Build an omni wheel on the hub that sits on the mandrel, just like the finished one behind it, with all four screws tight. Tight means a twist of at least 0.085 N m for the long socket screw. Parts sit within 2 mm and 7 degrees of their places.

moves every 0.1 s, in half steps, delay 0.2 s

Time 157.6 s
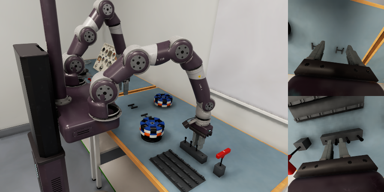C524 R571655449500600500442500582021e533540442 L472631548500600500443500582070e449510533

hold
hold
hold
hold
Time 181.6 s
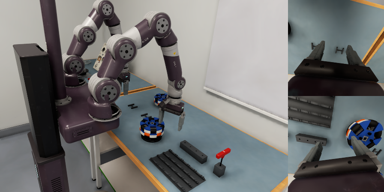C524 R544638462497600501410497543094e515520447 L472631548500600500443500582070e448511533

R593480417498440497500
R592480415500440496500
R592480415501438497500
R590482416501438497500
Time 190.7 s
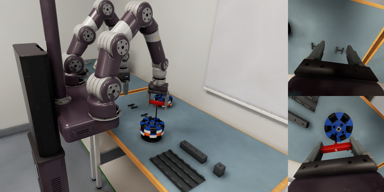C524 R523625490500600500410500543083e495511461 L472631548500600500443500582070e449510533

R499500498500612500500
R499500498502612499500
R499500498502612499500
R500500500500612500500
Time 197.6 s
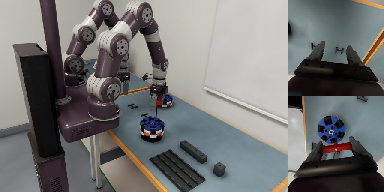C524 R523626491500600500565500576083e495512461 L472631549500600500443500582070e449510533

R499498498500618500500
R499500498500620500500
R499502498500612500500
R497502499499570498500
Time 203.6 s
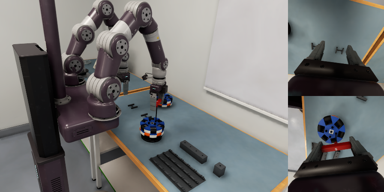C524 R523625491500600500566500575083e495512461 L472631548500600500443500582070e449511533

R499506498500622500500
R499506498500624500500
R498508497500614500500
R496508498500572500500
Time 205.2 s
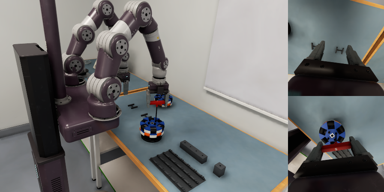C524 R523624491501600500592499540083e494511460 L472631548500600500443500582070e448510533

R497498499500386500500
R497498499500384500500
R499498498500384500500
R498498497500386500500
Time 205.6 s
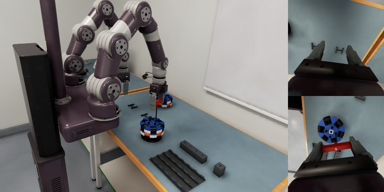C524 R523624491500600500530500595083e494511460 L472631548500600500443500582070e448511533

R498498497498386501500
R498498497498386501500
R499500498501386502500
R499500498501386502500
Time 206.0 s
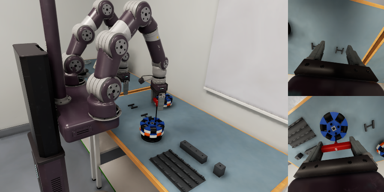C524 R523624491500600500448500585083e494511460 L472631548500600500443500582070e448511533

R499498498500386500500
R498498497500384500500
R498498497502384499500
R499498498502386499500
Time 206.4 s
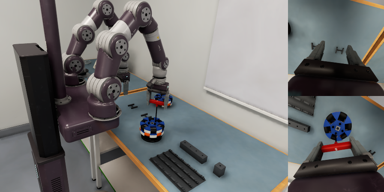C524 R523624490500600500401500516083e494511460 L472631548500600500443500582070e448511533

R499498498500386500500
R500498500500386500500
R500498500500386500500e505496504 Le499500498
R499498498500384500500
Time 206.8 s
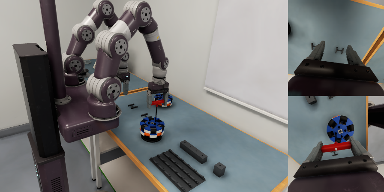C524 R523624490500600500423500437083e494511460 L472631548500600500443500582070e448511533

R499498498502384499500
R499498498502384499500
R499498498500384500500
R500500500500392500500
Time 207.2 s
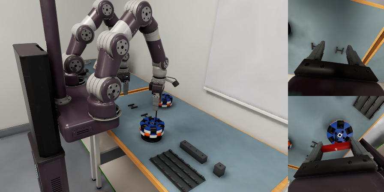C524 R523624490500600500498500400083e494511460 L472631548500600500443500582070e448511532

R500504500501440502500
R499508498501492502500
R498508497500512500500
R496510498500520500500
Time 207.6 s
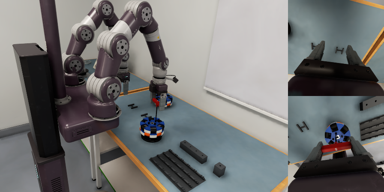C524 R523624491500600500543500410083e495511460 L472631548500600500443500582070e448511532

R498510497500554500500
R498510497500592500500
R498510497500610500500
R496510498500614500500
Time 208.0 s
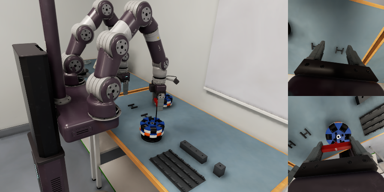C524 R523624491500600500506500400083e495511460 L472631548500600500443500582070e448511533

R496510498500614500500
R496510498498614501500
R496510498499614503500
R496510498501614502500
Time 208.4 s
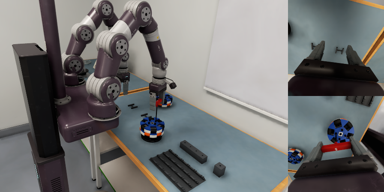C524 R523624491501600500430501428083e495511460 L472631548500600500443500582070e448511533

R496510498500614500500
R496510498500616500500
R496510498501614502500
R498510497501614502500
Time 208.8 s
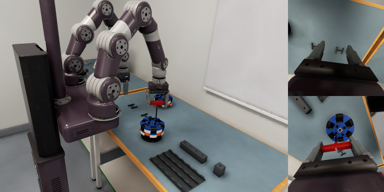C524 R523624491501600500400501503083e494511460 L472631548500600500443500582070e448511533

R499510498499614503500
R497510499499616503500
R496510498500616500500
R496510498500614500500
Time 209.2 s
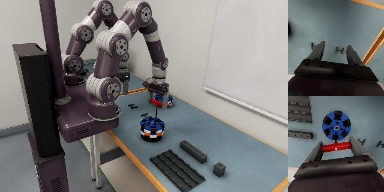C524 R523625491501600500436501576083e495511461 L472631548500600500443500582070e448511533

R497510499501614502500
R499510498501614502500
R499510498501614502500
R496510498500614500500
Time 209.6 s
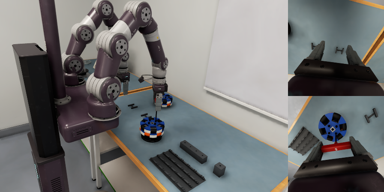C524 R523625491500600500513500599083e495511461 L472631548500600500443500582070e448511533

R496510498500614500500
R498510497502614499500
R499510498500614500500
R499510498500616500500
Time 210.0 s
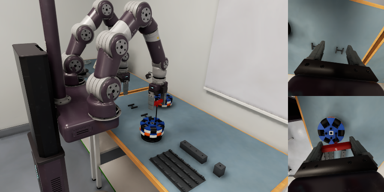C524 R523625491500600500582500557083e495511460 L472631548500600500443500582070e448511533

R498512497500618500500
R498514497500614500500
R498514497500574500500
R498514497500528500500
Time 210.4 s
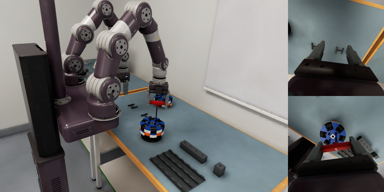C524 R523625491500600500597500477083e495512461 L472631548500600500443500582070e448511533

hold
hold
R498514497500494500500
R498510497500486500500
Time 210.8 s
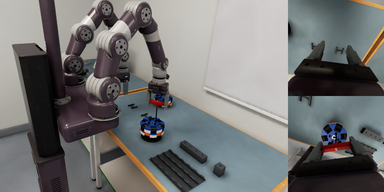C524 R523625491501600500594500465083e495512460 L472631548500600500443500582070e448511533

R498492497500484500500
R498476497499480503500
R497474499500448500500
R496486500500410500500
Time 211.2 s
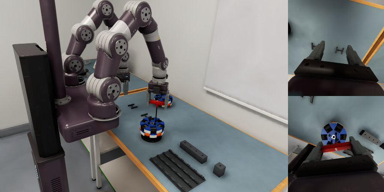C524 R523623491500600500597500478083e494510459 L472631549500600500443500582070e448511532

R496496500500392500500
R498498501500388500500
R498498501501388502500
R497498502501388502500
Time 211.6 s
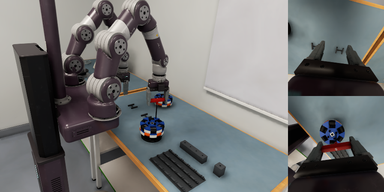C524 R523621491501600500587500549083e493510459 L472631548500600500443500582070e448511532

R497498502500388500500
R497498499500388500500
R497498499500388500500
R498498501500388500500
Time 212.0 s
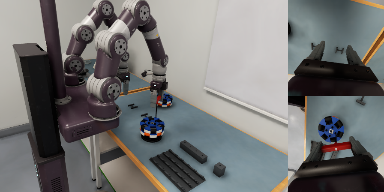C524 R522621492500600500522500598083e493510459 L472631548500600500443500582070e448511532

R498498501500388500500
R497500499500390500500
R497500499500388500500
R498498501500388500500
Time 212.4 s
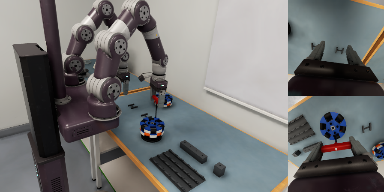C524 R522621492500600500443500582083e492510459 L472631548500600500443500582070e448511532

R498498501501388502500
R498498501501388502500
R498498501500388500500
R498498501502388499500
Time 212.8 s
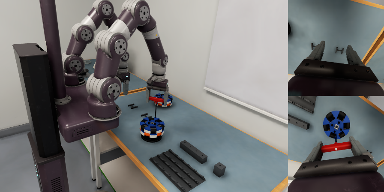C524 R522621492499600500401499512083e493510459 L472631548500600500443500582070e448511532

R497498499502388499500
R497498499500388500500
R498496501500388500500
R499498503500388500500
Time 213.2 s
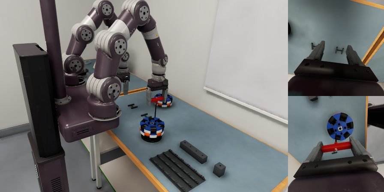C524 R522621493500600500424500435083e492510459 L472631548500600500443500582070e448511532

R498498501502388499500
R498498501502388499500
R498496501500388500500
R498498501500396500500
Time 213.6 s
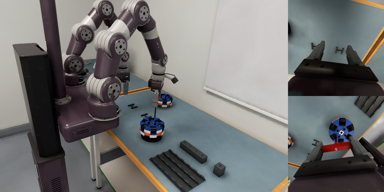C524 R522621494500600500498500400083e492510460 L472631549500600500443500582070e448511532

R497498499501434502500
hold
R499498498
R499498498500500500500
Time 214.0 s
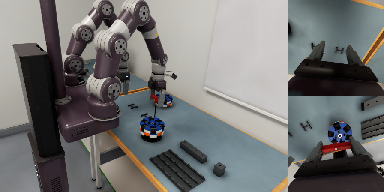C524 R522621494500600500546500411083e492510460 L472631549500600500443500582070e448511532

hold
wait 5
R504508486
R509516476
R507514480
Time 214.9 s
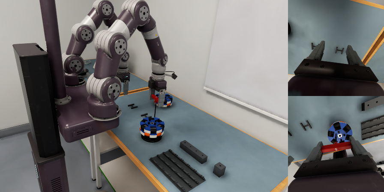C524 R522621493500600500546500411083e493510460 L472631549500600500443500582070e448511532

R501506490499498498500
R499504498
R498504501
R497504499
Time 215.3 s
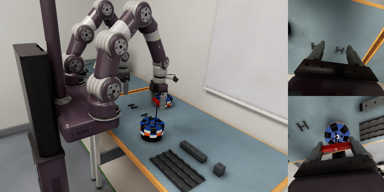C524 R523624491500600500547500412083e494511460 L472631548500600500443500582070e448511532

R499504498
R499504498
R499504498500508500500
R498504497500548500500
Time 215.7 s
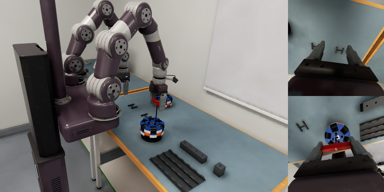C524 R523625491500600500547500412083e494512460 L472631548500600500443500582070e448511532

R498504497500590500500
R498504497500610500500
R498504497500614500500
R496504498500614500500
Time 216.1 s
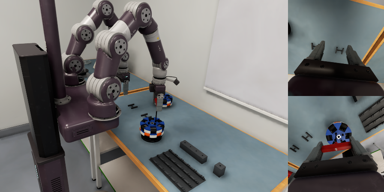C524 R523625491500600500494500400083e494512460 L472631548500600500443500582070e448511533

R497504499500614500500
R497504499500616500500
R497504499500616500500
R496504498500614500500
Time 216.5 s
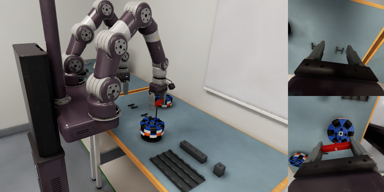C524 R523625490500600500421500438083e494512460 L472631548500600500443500582070e448511533

R496504498500614500500
R497504499500614500500
R497504499500614500500
R497504499502614499500
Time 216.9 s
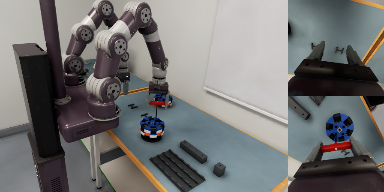C524 R523625490500600499402500518083e494512460 L472631548500600500443500582070e448511533

R497504499502616499500
R497504499500616500500
R497504499500614500500
R499504498502614499500
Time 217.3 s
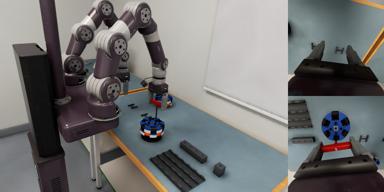C524 R523625491500600499449501586083e494512460 L472631548500600500443500582070e448511533

R499504498502616499500
R499504498500616500500
R500504500500614500500
R500504500500614500500
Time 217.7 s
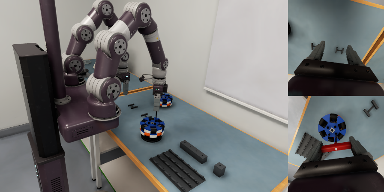C524 R523625491500600500530500595083e494512460 L472631548500600500443500582070e448511533

R499504498502616499500
R499504498501616497500
R499504498499616498500
R499506498500618500500
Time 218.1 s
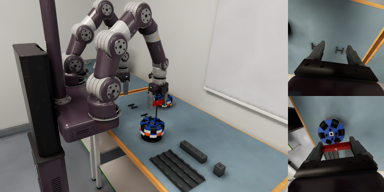C524 R523625491500600500592500540083e494512460 L472631548500600500443500582070e448511533

R499508498500612500500
R499508498500570500500
R499508498500526500500
hold
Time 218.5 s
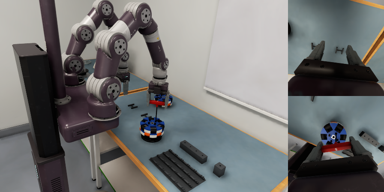C524 R523625491500600500595500469083e494512460 L472631548500600500443500582070e448511533

hold
R498500497
R498492497500494500500
R499490498500454500500
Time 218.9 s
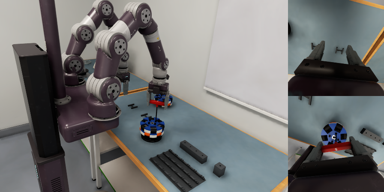C524 R523625491500600500594500467083e494512460 L472631548500600500443500582070e448511533

R497492499502412499500
R497496499502392499500
R497498499501390502500
R497498499499390503500
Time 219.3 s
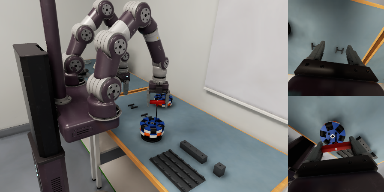C524 R523624491501600500598499520083e493512459 L472631548500600500443500582070e448511532

R499500498500390500500
R498498497502390499500
R496498498500390500500
R496498498500388500500e506496506 Le499500498
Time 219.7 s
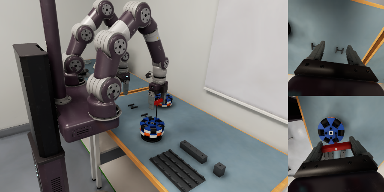C524 R523624491500600500552500586083e493512459 L472631549500600500443500582070e448511532

R499498498501388502500
R499498498501388502500
R498498497500388500500
R498498497500390500500
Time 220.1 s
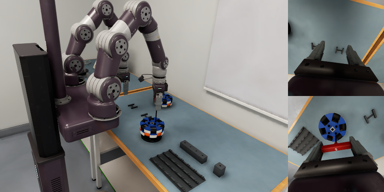C524 R523624491500600500471500596083e494511460 L472631549500600500443500582070e448511532

R498498497500390500500
R499500498500388500500
R499500498500388500500
R501498497500388500500
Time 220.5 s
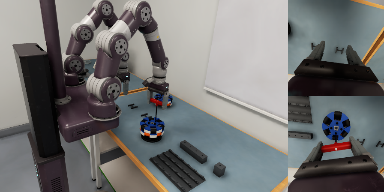C524 R523624490500600500410500543083e494511460 L472631548500600500443500582070e448511532

R501496497502390499500
R499498498502390499500
R499498498500388500500
R500500500500384500500
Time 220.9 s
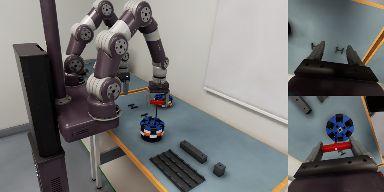C524 R523624490500600500407500463083e494511460 L472631548500600500443500582070e448511532

R500502500500392500500
R499504498502440499500
R499506498502492499500
R499506498500512500500
